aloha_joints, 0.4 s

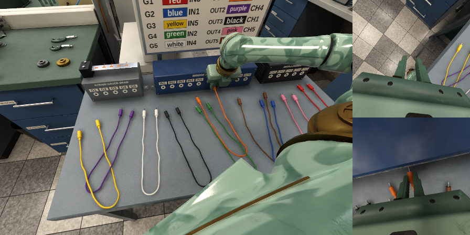R joints 65 84 -69 118 87 -84 89, 442 -444 49, 30 -15 -94, -44 -90 0, 11. L joints 76 69 -59 124 109 -111 88, 466 316 152, 33 1 -94, 1 -100 0, 23. Torso joints 306. Base. Head -35 53. Camera 140 -42 473, 49 -34 -80, -57 -82 0
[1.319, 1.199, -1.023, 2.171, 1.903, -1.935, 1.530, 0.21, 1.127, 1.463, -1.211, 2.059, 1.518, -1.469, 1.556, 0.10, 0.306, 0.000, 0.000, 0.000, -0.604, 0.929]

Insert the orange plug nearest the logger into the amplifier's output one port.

[1.320, 1.196, -1.024, 2.168, 1.903, -1.937, 1.531, 0.21, 1.136, 1.427, -1.199, 1.988, 1.530, -1.474, 1.513, 0.00, 0.306, 0.000, 0.000, 0.000, -0.604, 0.929]
